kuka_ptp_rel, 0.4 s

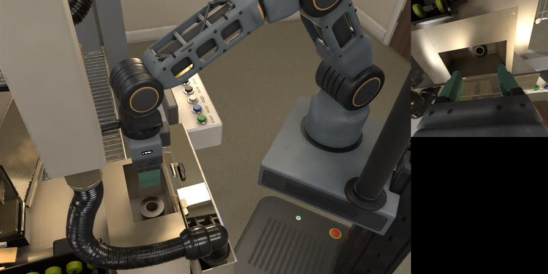R joints -55 28 88 0 63 10, 344 413 1029, 1 2 -100, 71 -71 0, 68. Torso joints 505. Camera 25 780 1583, 32 -63 -71, -88 -47 1

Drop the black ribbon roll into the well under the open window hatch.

PTP_REL {A1 -0.09, A2 -2.72, A3 -6.53, A4 0.01, A5 9.13, A6 0.09}
GRIP(94.0)
